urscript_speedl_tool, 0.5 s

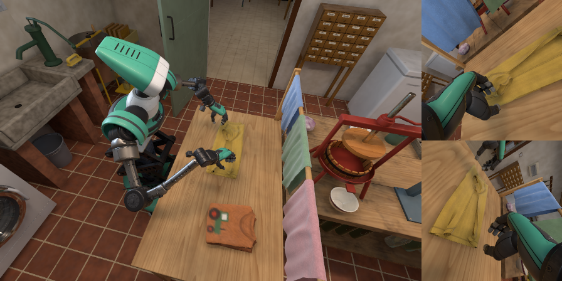R 111 815 537, 42 90 -8, 44 -13 89, 30, tips 15 24 124, 21 69 125, 4 70 125, -12 70 121, -28 72 110. L 85 833 849, 0 100 0, -99 0 14, 30, tips 15 -24 124, 21 -69 125, 4 -70 126, -12 -70 122, -27 -72 109. Base. Camera 1732, 4 76 64, 100 -5 0

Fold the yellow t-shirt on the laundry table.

speedl(in_tool([0.101, -0.037, -0.015, -0.09, 0.63, -0.31]), a=5) # right
rq_move(176) # right
set_thumb([0.000, 0.000, 0.000]) # right
set_index([0.000, 0.000, 0.000]) # right
set_middle([0.000, 0.000, 0.000]) # right
set_ring([0.000, 0.000, 0.000]) # right
set_little([0.000, 0.000, 0.000]) # right
speedl(in_tool([0.000, 0.000, 0.000, 0.00, 0.00, 0.00]), a=5) # left
rq_move(174) # left
set_thumb([0.000, 0.000, 0.000]) # left
set_index([0.000, 0.000, 0.000]) # left
set_middle([0.000, 0.000, 0.000]) # left
set_ring([0.000, 0.000, 0.000]) # left
set_little([0.000, 0.000, 0.000]) # left
set_base([0.000, 0.000, 0.000])
